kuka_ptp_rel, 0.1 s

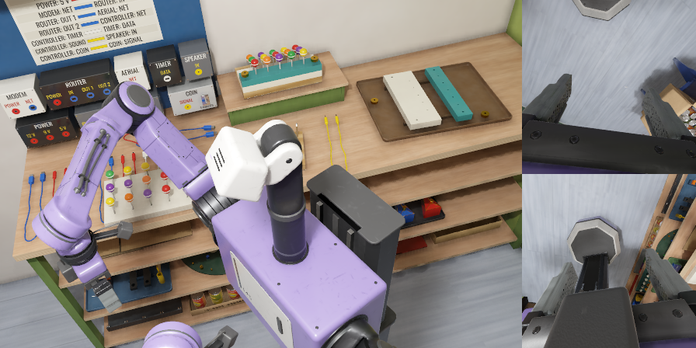R joints 166 49 45 118 -7 -110 85, 372 -207 312, 0 0 -100, 0 -100 0, 94. L joints 141 45 80 117 92 121 -149, 338 126 329, 0 0 -100, 0 100 0, 94. Torso joints 705. Base. Camera 350 443 1159, -34 -59 -73, -81 58 -9

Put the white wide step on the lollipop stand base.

R: PTP_REL {A1 -0.05, A2 0.04, A3 -0.03, A4 -0.04, A5 -0.05, A6 -0.01, A7 -0.05}
L: PTP_REL {A1 -0.04, A2 -0.10, A3 -0.02, A4 -0.09, A5 -0.01, A6 -0.02, A7 0.00}
SET_base({forward -7.9, left 0.0, turn_left -0.12})
